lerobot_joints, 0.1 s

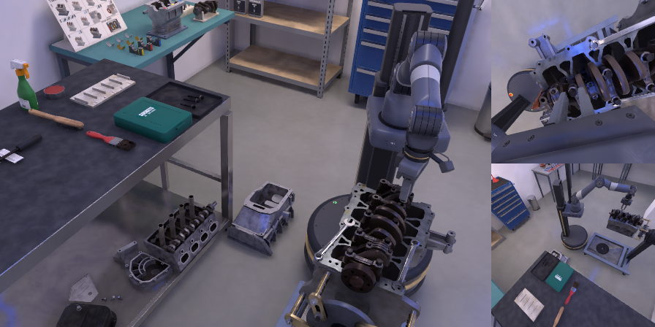R joints 7 56 36 0 88 110, 676 -79 1045, 0 0 -100, 89 -46 0, 22. Torso joints 530. Base. Camera 1714 -376 1864, -80 -10 -60, -14 99 2
{"j1.pos": 7.4, "j2.pos": 56.0, "j3.pos": 36.4, "j4.pos": 0.0, "j5.pos": 87.5, "j6.pos": 110.1, "grip.pos": 20, "t1.pos": 530.0, "forward.pos": 0.0, "left.pos": 0.0, "turn_left.pos": 0.0}

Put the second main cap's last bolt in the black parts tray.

{"j1.pos": 7.4, "j2.pos": 56.2, "j3.pos": 37.1, "j4.pos": 0.0, "j5.pos": 86.7, "j6.pos": 110.0, "grip.pos": 20, "t1.pos": 530.0, "forward.pos": 0.0, "left.pos": 0.0, "turn_left.pos": 0.0}
